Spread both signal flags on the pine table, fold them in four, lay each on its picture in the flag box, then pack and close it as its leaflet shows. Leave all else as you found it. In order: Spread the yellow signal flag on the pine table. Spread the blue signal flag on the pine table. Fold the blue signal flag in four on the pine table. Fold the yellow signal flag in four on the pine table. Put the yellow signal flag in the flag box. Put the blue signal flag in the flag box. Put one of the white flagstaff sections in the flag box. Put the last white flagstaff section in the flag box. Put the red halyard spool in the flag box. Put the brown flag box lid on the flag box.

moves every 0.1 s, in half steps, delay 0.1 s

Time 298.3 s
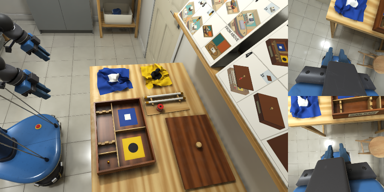C552 R408659364545588515531500405023e329641304 L388659426546588515531500405024e288641424

B511543465
B512546463
B512549461
B513551458
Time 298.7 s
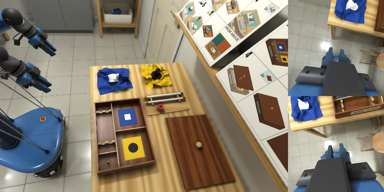C552 R406659373547588510520500402023e322641321 L393659437547588509520500402024e294641445

B514553456
B515555455
B516558453
B516560452
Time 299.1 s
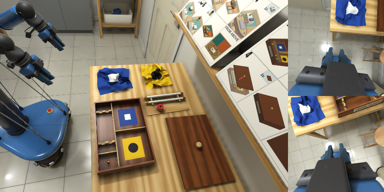C552 R405659385548588503506500400023e315641344 L401659449548588503507500400024e303641471

B516562450
B517563449
B518564447
B518566446
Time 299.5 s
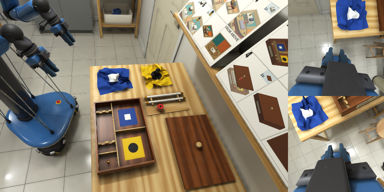C552 R406659396548588497493500400023e311641372 L411659461548588496493500400024e319641498

B518567445
B519568445
B519569444
B519570443
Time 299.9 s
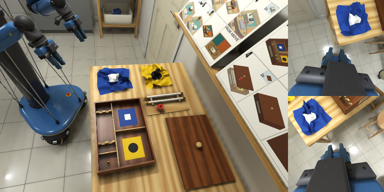C552 R410659412546588488474500403023e311641402 L427659475546588487474500403024e341641525

B519570443
B520571442
B520571442
B520570442
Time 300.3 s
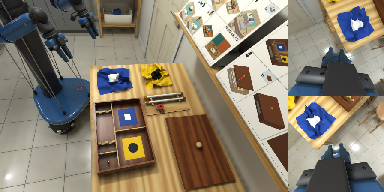C552 R416659426543588480457500410023e317641434 L444659485543588479457500410024e368641550

B519570443
B519570443
B519570443
B519569444
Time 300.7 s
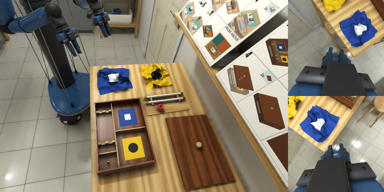C552 R425659438539588472442500419023e329641463 L462659491539588472442500419024e399641569

B519568445
B518567445
B518566446
B517564448
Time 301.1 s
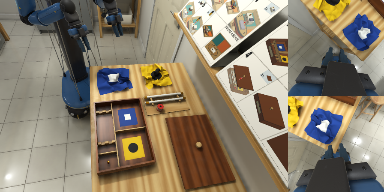C552 R435659449533588466429500430023e345641490 L481659494534588466429500430024e432641582

B517563449
B516561450
B516559452
B515557454
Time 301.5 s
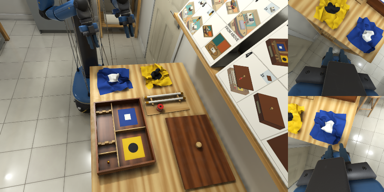C552 R446659456528588461419500442023e363641512 L499659495528588461419500442024e464641588

B515555455
B514553457
B513551459
B512548461
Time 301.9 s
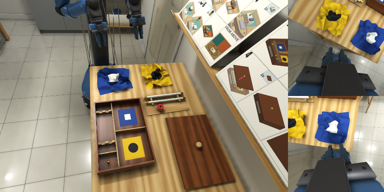C552 R456659462522588458412500453023e382641528 L514659492522588457412500453024e493641590

B512545463
B511542466
B510539468
B509537470
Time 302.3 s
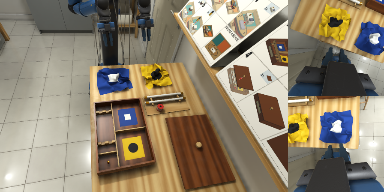C552 R464659465518588456407500462023e400641539 L524659489518588455407500462024e517641588

B508534473
B507530476
B506527478
B506524481
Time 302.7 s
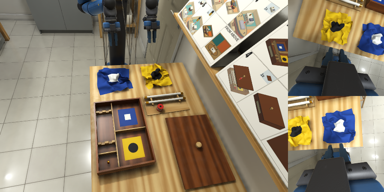C552 R471659466514588454405500470023e413641546 L533659486514588454405499470024e534641585

B505520483
B504517486
B503514489
B502510492
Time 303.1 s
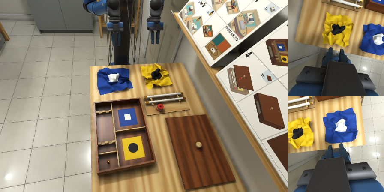C552 R476659467512588454403500476023e422641550 L539659483511588453403500476024e545641582

B501506495
hold
hold
hold
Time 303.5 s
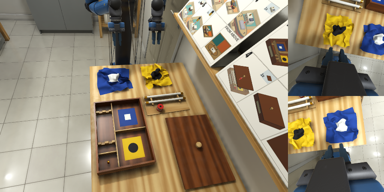C552 R477659468511588454403500477023e425641551 L540659483511588453403499477024e548641582

hold
hold
hold
R500502500 L500502500
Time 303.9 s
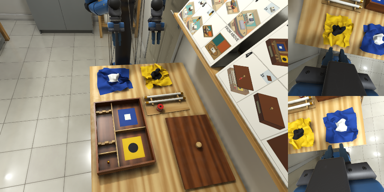C552 R477659468511588454403500477023e425641551 L540659483511588453403500477024e548641582

R500514500e500514500 L500514500e500514500
R500532500e500532500 L500530500e500532500
R500542500e500542500 L500542500e500542500
R500540500e500542500 L500542500e500542500
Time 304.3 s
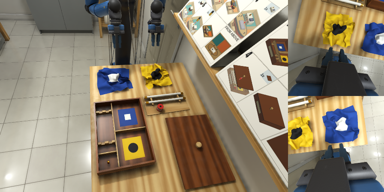C552 R477664468511588454403500477023e425644552 L540664483511588453403500477024e548644582

R500532500e501538498 L500534500e500538497
R500518500e501524498 L500516500e500524497
hold
hold
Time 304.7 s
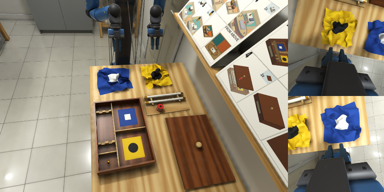C552 R477670468511588454403500477023e425652551 L540670483511588453403500477024e548652582

hold
hold
R510504493502492501500 L502504497501508498500
R524508485504482505496 L505508494505518496496
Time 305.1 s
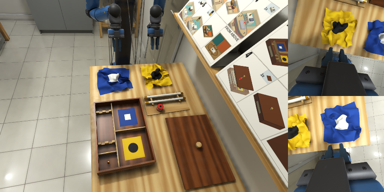C552 R477670467511588454403500476023e425652551 L540670483511588453403500478024e548652582

R542512471506470509500 L509514492509532492500
R557518461508458513493 L512520487511544488493
R565524457511452516500 L515524484514550488500
R568524454511450516497 L515524484514552488497
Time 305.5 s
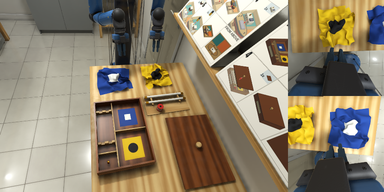C552 R487674461515591462413494452016e432654542 L542674481505590458400507505017e545652579

R568522454511448516500 L515524484514552488500
R567522455511448516497 L515522486512554487497
R567522455509448514500 L515522486514554485500
R567522455509448514500 L516524485515554486500
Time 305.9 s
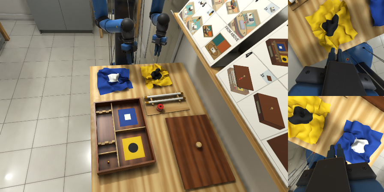C552 R502679450516596476439490421010e446654525 L546679477498594467412514545011e543654571

R565522454511448516500 L516524485514554488500
R565522454511448516497 L518524486512554487497
R565522454509448514500 L518522486514554485500
R565522454509448514495 L518522486515552486495
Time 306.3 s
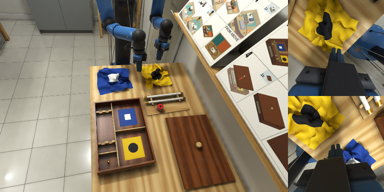C552 R517684440511599490476492403005e460648508 L549684474496598479439515578005e543655562

R562520454509450514500 L517522488514550488500
R554518458508456513500 L517520488511546488500
R541514469506466509500 L513514492509536492500
R527508481502478507500 L509508494505524494500
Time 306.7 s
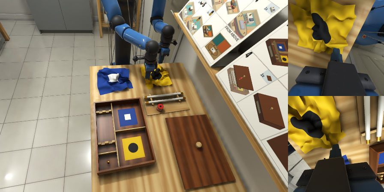C552 R530689431502600499513499401000e475636493 L553689471499599489473510596000e544654554

R512502491500490503500 L504504498502512497500
hold
hold
hold
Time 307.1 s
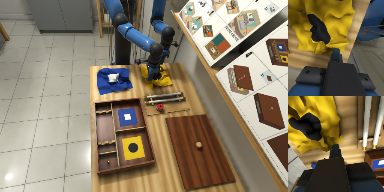C552 R532690429500600500520501402000e479631488 L554690470500600491481509598000e544654552

R502508497 L502504504503500500500
R505516494 L507512510506500499500
R507522488 L514524518507500500500
R508530483 L516532525509500502500
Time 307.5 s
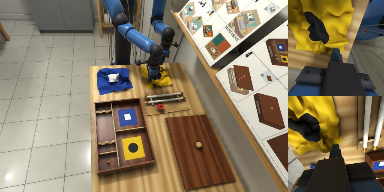C552 R533692428500600500520500402000e480630488 L555691471501600493481507598000e544654552

R506536485 L514536521509498502500
R504536491 L509536514507500500500
R504532495 L504532508
R501526498 L502528504
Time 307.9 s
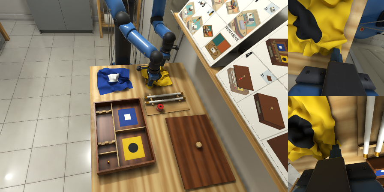C552 R534700425500600500519501402000e482626484 L558700476500600500481500598000e544654553

R500520500 L500520500
R500514500 L500514500
R500508500 L500508500
L500506500
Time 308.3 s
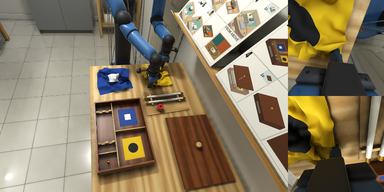C552 R534704425500600500519500402000e484624483 L558704476500600500481500598000e544654554

R500506500
hold
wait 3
R497506498 L503506502
R494504495 L505504504
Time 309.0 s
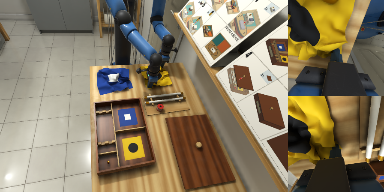C552 R534704425500600500519500402000e484623482 L558704476500600500481500598000e544654554

R488504489 L510504507
R483502482 L514502511
R480502480 L518502513
R480502477 L519502512
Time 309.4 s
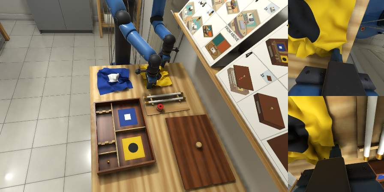C552 R532704422500600500519500402000e483623481 L560704477500600500481500598000e544655555

R478502476 L518502513
R480502477 L518502513
R481502478 L518502513
R482502481 L516502512
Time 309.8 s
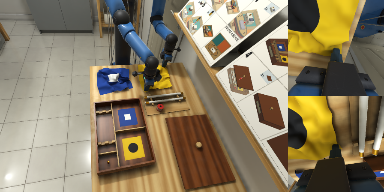C552 R528704417500600500520500402000e482620478 L564704480500600500481500598000e544655557

R485502484 L514502508
R488502486 L512502507
R490502490 L508502506
R493502492 L506502505
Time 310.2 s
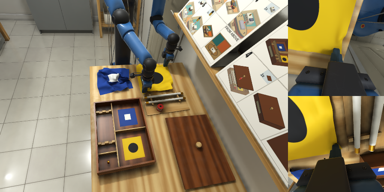C552 R525704414500600500519500402000e481618474 L567704482500600500481500598000e544655558

hold
hold
hold
hold
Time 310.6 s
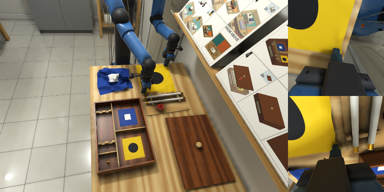C552 R524704413500600500519500402000e481617474 L567704482500600500481500598000e544655558

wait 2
R498492499 L499492502
R496482499 L494482501
R486466502 L480466493497500500500
R472456504 L464456485493498500500
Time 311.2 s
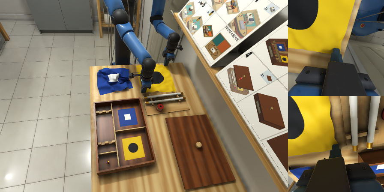C552 R524702412500600500519500402000e480619475 L567702482500600500481500598000e544655558

R455450503 L441450478488500499500
R440452502 L425452473488500499500
R435462503 L417460470490500500500
R433472502 L415472466
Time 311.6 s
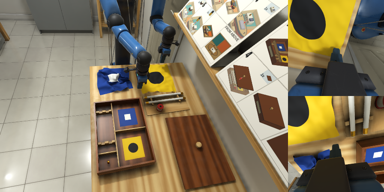C552 R516693413500600500519500402000e472629481 L557693478501600493480507598000e544655558

R433486502 L414486465
R430496502 L409496464502500501500
R428502503 L408502463504500501500
R428504503 L407504464506500502500
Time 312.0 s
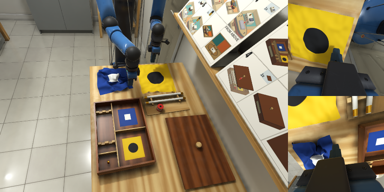C552 R500688414500600500520500402000e463636485 L536688470501600490480510598000e543654551

R429504504 L407504464506500502500
R430504502 L409502464504500501500
R430504502 L409502464504500501500
R430504502 L408504465506500502500
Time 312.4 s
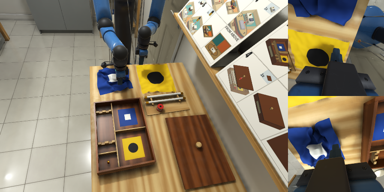C552 R484689414500600500519500402000e456640488 L515689462501600495480505598000e537652539

R432504501 L411504465506500502500
R438504503 L419502468504500501500
R453502502 L440502477
R469502501 L461500485502500501500
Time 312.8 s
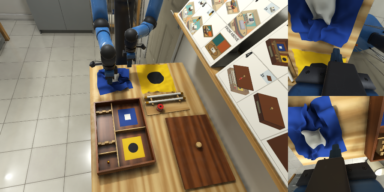C552 R469690414500600500520500402000e449643491 L496690455501600499480501598000e528647526

R486500502 L483500492
L497500498
hold
hold
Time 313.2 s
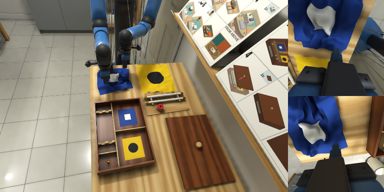C552 R465690415500600500520500402000e448644492 L491690452501600500480500598000e525645523

R498504493 L504504505
R492510487 L506510509
R487518478 L511518516
R484526468 L514526521
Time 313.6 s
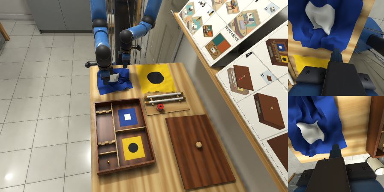C552 R464691413500600500519500402000e448643491 L491691453500600500480500598000e526646524

R484530468 L514530521
R487532475 L512532517
R491532486 L507534510
R496530495 L502532507
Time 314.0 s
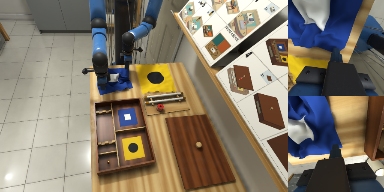C552 R461697407500600501519501402000e447640485 L494696457500600500480500598000e529648529

R498524499 L500524503
R500516500 L502516501
R500510500 L500510500
R500506500 L500506500
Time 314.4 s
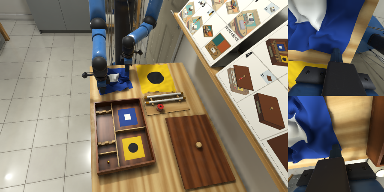C552 R460703406500600500519500402000e447639484 L495703458500600500480500598000e529649530

hold
R500502500
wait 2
R500502497 L502502504
R499502494 L503502510
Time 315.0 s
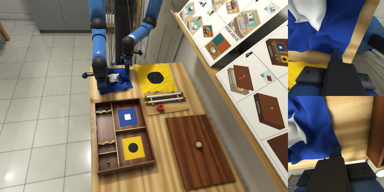C552 R460704406500600500519500402000e447639484 L495704458500600500480500598000e529649530

R497500488 L505500516
R495500484 L507500523
R496500482 L508500526
R496500482 L508500526
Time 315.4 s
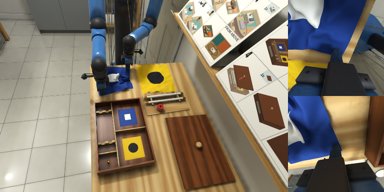C552 R460704403500600500520500402000e447638482 L496704462500600500480500598000e531650533

R495500484 L507500523
R495500486 L507502518
R497500490 L503500512
R499500494 L501500508
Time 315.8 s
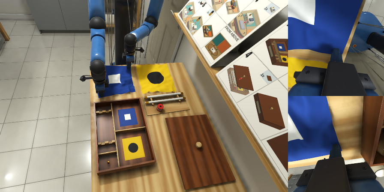C552 R459704400500600500519500402000e447635478 L497704467500600500480500598000e533651538

R500500497 L502500504
hold
hold
hold
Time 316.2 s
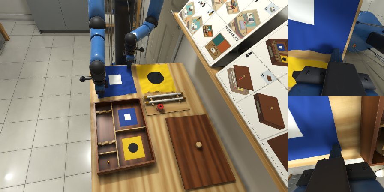C552 R459704399500600500519500402000e447634477 L498704468500600500480500598000e533652539

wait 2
R498502499 L502502501
R500502497 L506502502
R500502497 L508502503
R500502497 L508502503
hold
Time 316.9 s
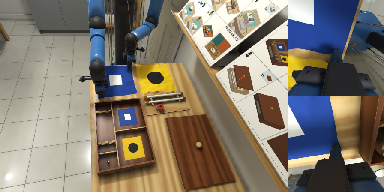C552 R458704399500600500519500402000e447634477 L498704468500600500480500598000e534652540

hold
hold
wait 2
R500496500 L500496500
R500484500e499484502 L500484500e500482500
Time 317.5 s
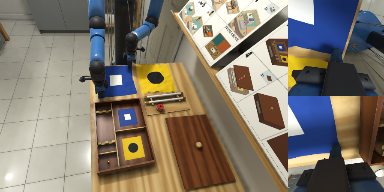C552 R458704399500600500519500402000e447634477 L499704468500600500480500598000e534652540

R500466500e499466502 L500466500e500464500
R500452500e499458502 L500452500e500456500
R499448502e499460502 L499448502e500458500
R500452500e499460502 L500452500e500458500
